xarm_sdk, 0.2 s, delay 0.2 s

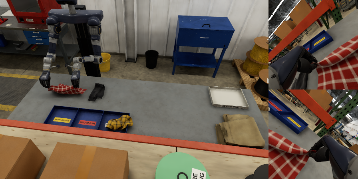R 621 -130 99, 31 2 -95, 95 7 31, 0, tips 16 39 125, 21 52 126, 5 51 126, -13 47 122, -27 49 110. L 593 112 98, 31 2 -95, -95 -7 -31, 0, tips 14 -38 124, 22 -52 126, 2 -49 125, -12 -47 122, -27 -79 110. Base. Camera 1684 790 1183, -71 -9 -70, -11 99 -2
right.set_servo_cartesian([621.2, -130.0, 98.9, 161.7, 0.0, 94.2])
right.set_gripper_position(0)
right.move_thumb(15.6, 39.5, 125.0)
right.move_index(21.3, 52.0, 126.2)
right.move_middle(5.5, 50.7, 125.7)
right.move_ring(-12.5, 46.7, 121.8)
right.move_little(-27.2, 48.9, 109.5)
left.set_servo_cartesian([592.6, 112.3, 97.6, -161.8, -0.1, -85.9])
left.set_gripper_position(0)
left.move_thumb(14.2, -38.4, 124.3)
left.move_index(22.3, -52.0, 126.2)
left.move_middle(1.8, -49.2, 124.9)
left.move_ring(-12.3, -46.5, 121.9)
left.move_little(-27.1, -79.2, 109.6)
base.move(0.0, 0.0, 0.0)

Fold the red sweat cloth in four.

right.set_servo_cartesian([635.1, -129.8, 66.8, 161.9, 0.0, 95.6])
right.move_thumb(21.4, 83.4, 98.5)
right.move_index(18.5, 25.9, 113.1)
right.move_middle(4.9, 37.8, 118.9)
right.move_ring(-12.5, 46.6, 121.8)
right.move_little(-27.2, 49.3, 109.5)
left.set_servo_cartesian([600.8, 111.4, 66.4, -161.9, -0.2, -84.5])
left.move_thumb(21.0, -79.8, 100.1)
left.move_index(17.6, -24.8, 112.1)
left.move_middle(5.5, -37.9, 118.3)
left.move_little(-27.0, -79.1, 109.6)
base.move(-0.1, 0.2, 0.0)
